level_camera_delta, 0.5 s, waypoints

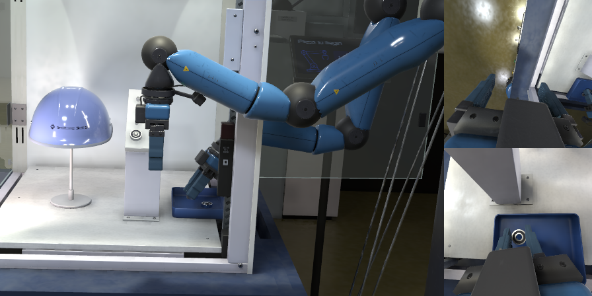R -54 579 1868, -56 82 -15, -25 0 97, 31. L -120 378 1446, 0 100 0, -8 0 100, 94. Camera 638, 1 23 97, 100 -6 0

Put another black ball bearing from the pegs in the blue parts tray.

R500533500500498500469 L500500499
